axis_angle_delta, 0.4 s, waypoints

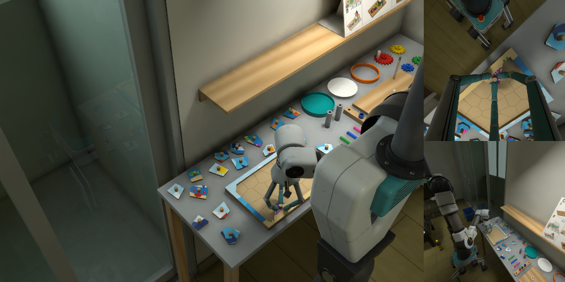R 332 -166 34, 2 0 -100, 96 29 2, 18, tips 0 -15 199, 13 8 199, -13 8 199. Base. Camera -224 515 1262, 54 -41 -73, -64 -77 -4

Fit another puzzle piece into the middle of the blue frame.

position: -0.2 -3.0 2.0; gripper: 2.1; thumb: 0.0 -0.2 0.0; index: 0.2 0.1 0.0; middle: -0.2 0.1 0.0
base: 0.0 0.0 0.0
